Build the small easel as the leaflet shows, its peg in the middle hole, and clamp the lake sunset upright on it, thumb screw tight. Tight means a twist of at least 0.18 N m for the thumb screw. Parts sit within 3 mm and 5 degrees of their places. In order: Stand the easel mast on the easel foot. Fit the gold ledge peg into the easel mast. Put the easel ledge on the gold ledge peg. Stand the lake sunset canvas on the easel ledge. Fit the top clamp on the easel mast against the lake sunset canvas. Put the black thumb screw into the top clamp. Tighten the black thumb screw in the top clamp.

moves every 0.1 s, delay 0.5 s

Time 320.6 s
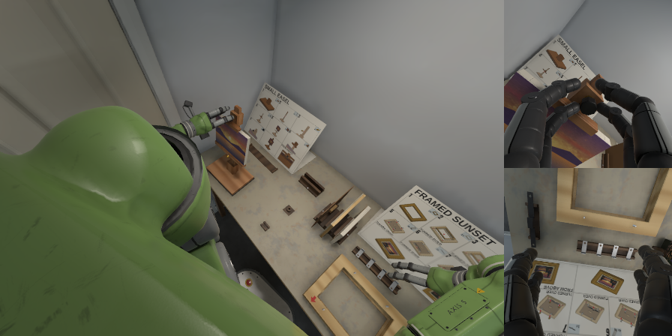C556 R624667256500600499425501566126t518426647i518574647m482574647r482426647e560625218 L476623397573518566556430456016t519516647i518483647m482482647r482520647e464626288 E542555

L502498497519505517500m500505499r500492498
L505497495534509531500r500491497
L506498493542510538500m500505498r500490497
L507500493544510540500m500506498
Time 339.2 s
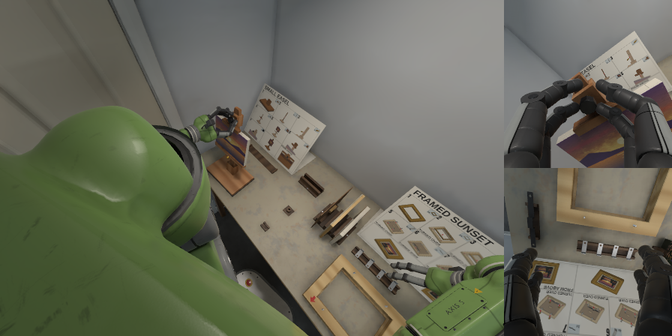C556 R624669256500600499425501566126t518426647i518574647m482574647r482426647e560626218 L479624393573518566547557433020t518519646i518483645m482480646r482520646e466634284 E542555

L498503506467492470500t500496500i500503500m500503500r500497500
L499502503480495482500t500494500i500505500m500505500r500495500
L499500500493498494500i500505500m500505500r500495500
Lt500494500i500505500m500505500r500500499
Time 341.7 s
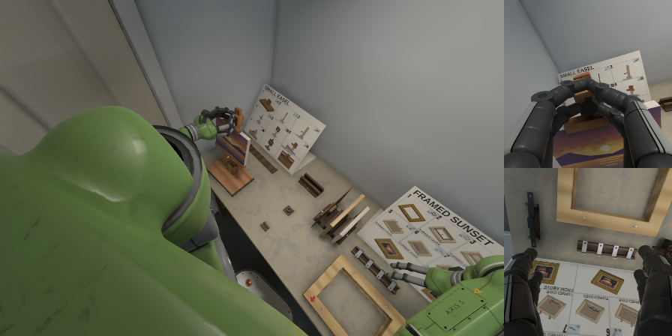C556 R624669256500600499425501566126t518426647i518574647m482574647r482426647e560626218 L480624394573518566556541428000t518503646i518493646m482485646r482519646e465633285 E542555

L501502497514504512500
hold
L499501500501500502500
hold
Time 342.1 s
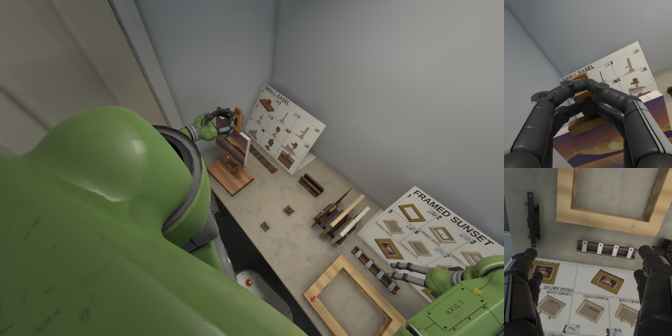C556 R624669256500600499425501566126t518426647i518574647m482574647r482426647e560626218 L480624394573518566552548430000t518503646i518493646m482485646r482519646e465633285 E542555

hold
Lt500476484m500536479r500464480
Lt500486490i500524484m500527486r500473487
Lt500506498i500501496m500507496r500491496
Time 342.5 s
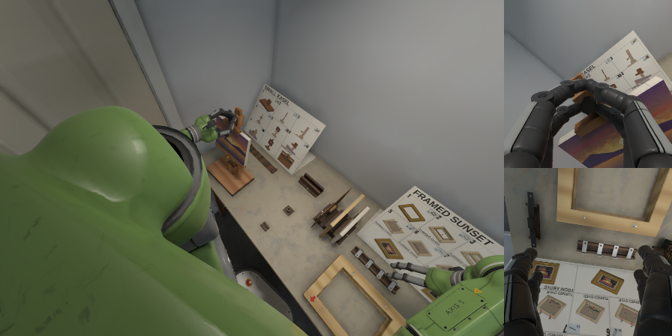C556 R624669256500600499425501566126t518426647i518574647m482574647r482426647e560626218 L480624393573517566541566437000t518503646i518493646m482485646r482518646e466634285 E542555

Lt500518501i500483501m500492501r500505501
Lt500520502i500481502m500490501r500508501
Lm500491501r500509501
Lr500510501
Lm500499500r500510502
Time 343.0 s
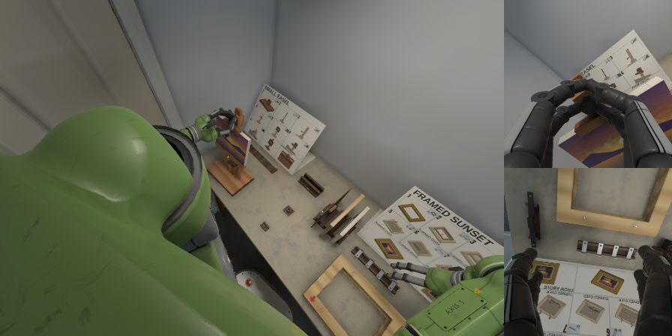C556 R624669256500600499425501566126t518426647i518574647m482574647r482426647e560626218 L480624393573518566541566437000t518504645i518494645m482485646r482518646e466634285 E542555

L499501498t500502500i500497500m500499500r500512502
L494501494r500513502
L487499488t500502500r500514502
L480497482t500503500i500497500m500497500r500516501
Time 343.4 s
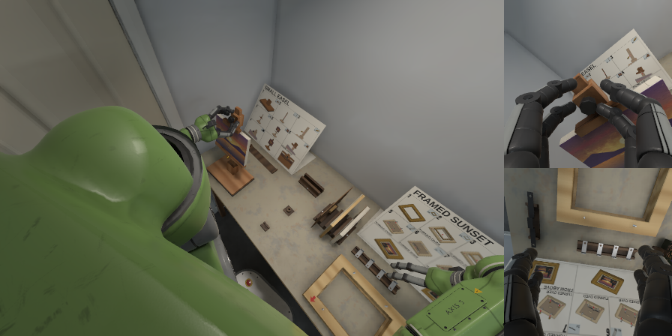C556 R624669256500600499425501566126t518426647i518574647m482574647r482426647e560626218 L480624393573518566540567437031t518524647i518477646m482475647r482520645e466634285 E542555

L475495478t500502500i500498500m500498500r500515501
L474492476t500505500i500495500m500495500r500502500
L475493477t500503500m500497500r500496500
L480495481t500504500i500496500m500496500r500496500
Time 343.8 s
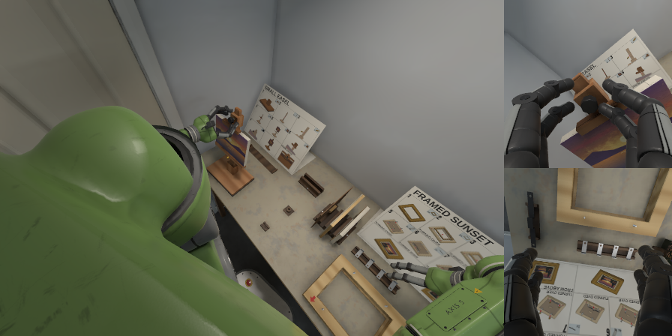C556 R624669256500600499425501566126t518426647i518574647m482574647r482426647e560626218 L479624392573518566540567438036t518526647i518474646m482474647r482523646e466634284 E542555

L486497486
L493498493
hold
hold
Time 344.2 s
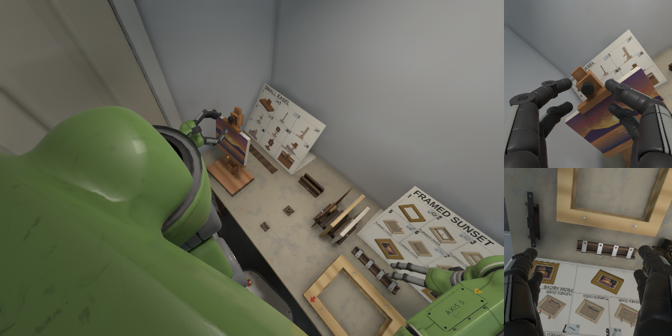C556 R624669256500600499425501566126t518426647i518574647m482574647r482426647e560625218 L469622383573518566540567438044t518530647i518470647m482470647r482537647e466634281 E542555

hold
hold
hold
hold
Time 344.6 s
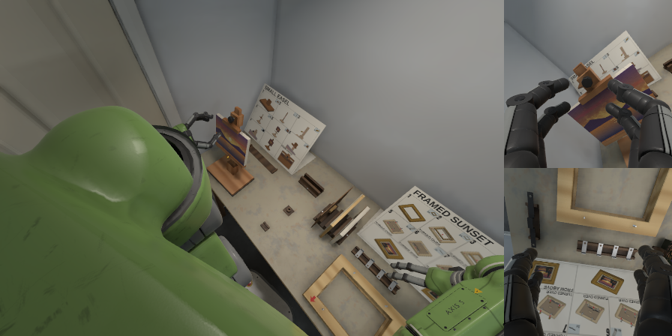C556 R624669256500600499425501566126t518426647i518574647m482574647r482426647e560626218 L464621379573518566541567437049t518533647i518468646m482467647r482534647e465633281 E542555

hold
hold
hold
hold
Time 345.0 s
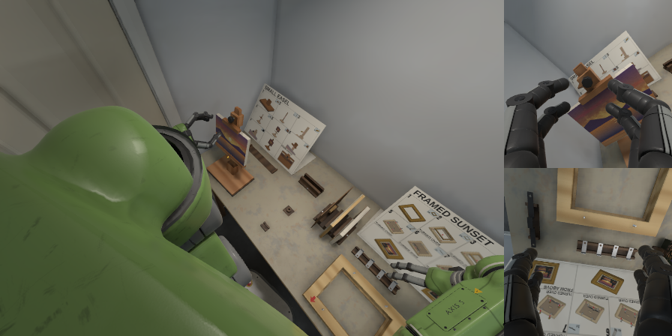C556 R624669256500600499425501566126t518426647i518574647m482574647r482426647e560626218 L464621379573518566540567437049t518533647i518468646m482467647r482534647e465633281 E542555

hold
hold
hold
hold
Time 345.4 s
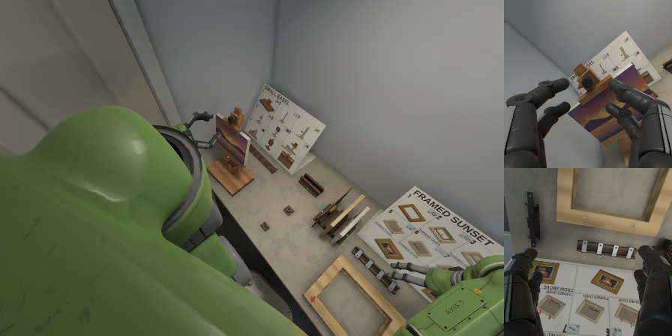C556 R624669256500600499425501566126t518426647i518574647m482574647r482426647e560626218 L464621379573518566540567437049t518533647i518468646m482467647r482534647e465633281 E542555

done
